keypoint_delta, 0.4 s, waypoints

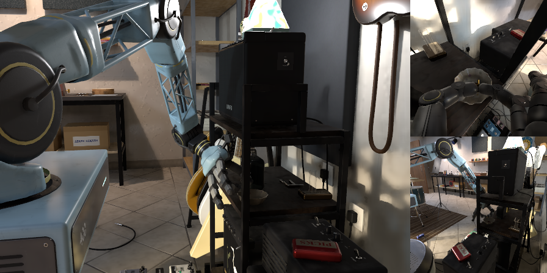R 122 336 1023, 66 55 -51, -61 0 -79, 1, tips 0 -14 158, 30 110 168, 0 10 160, -30 110 168. Camera 382, 0 17 99, 100 1 0

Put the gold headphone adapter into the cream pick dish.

R519498502479515489482515498t500502499i500499500m500496498r500499500
